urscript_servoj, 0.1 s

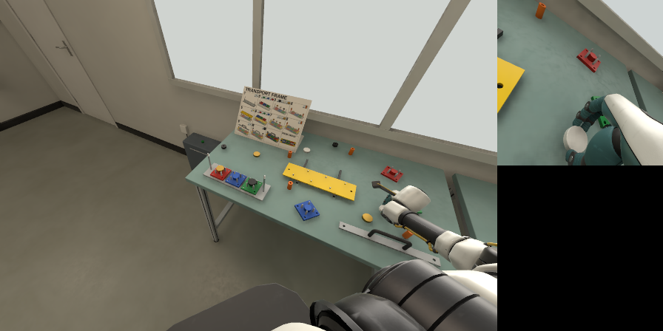R joints -25 62 68 29 -36 75, 251 -741 856, 0 0 -100, 41 -91 0, 33, tips 15 23 124, 24 70 125, 7 71 125, -10 40 60, -21 39 54. Torso joints 453. Base. Head -22 45. Camera 65 -38 1558, 66 -26 -71, -37 -93 0
servoj([-0.4404, 1.0845, 1.1954, 0.5020, -0.6240, 1.3094])
rq_move(168)
set_thumb([0.015, 0.023, 0.124])
set_index([0.024, 0.070, 0.125])
set_middle([0.007, 0.071, 0.125])
set_ring([-0.010, 0.040, 0.060])
set_little([-0.021, 0.039, 0.054])
set_torso([0.453])
set_base([0.000, 0.000, 0.0000])
set_head([-0.3827, 0.7859])

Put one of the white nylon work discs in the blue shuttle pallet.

servoj([-0.4975, 1.1172, 1.3852, 0.4172, -0.7585, 1.4870])
rq_move(207)
set_thumb([0.016, 0.039, 0.121])
set_index([0.023, 0.061, 0.123])
set_middle([0.006, 0.063, 0.123])
set_ring([-0.010, 0.041, 0.057])
set_little([-0.021, 0.039, 0.053])
set_base([0.000, 0.000, -0.0004])
